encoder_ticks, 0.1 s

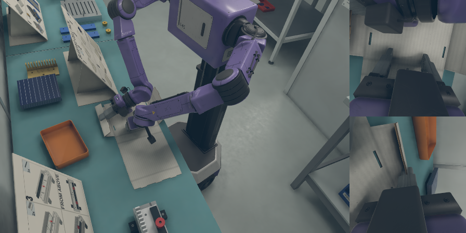R joints 93 -9 37 86 -115 -88 77, 562 -20 878, 84 -22 -50, 48 -13 87, 2. L joints 98 34 46 94 -34 -42 -68, 464 91 870, -12 -49 -86, -97 25 0, 66. Torso joints 835. Base. Camera 877 742 1820, -46 -47 -75, -78 61 10
3110,1941,2473,3024,739,1051,2929,2,3158,2432,2570,3118,1658,1575,1275,66,835,0,0,2048

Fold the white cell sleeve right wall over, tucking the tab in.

3109,1941,2477,3029,747,1054,2923,3,3148,2429,2569,3111,1654,1584,1271,66,834,0,0,2048
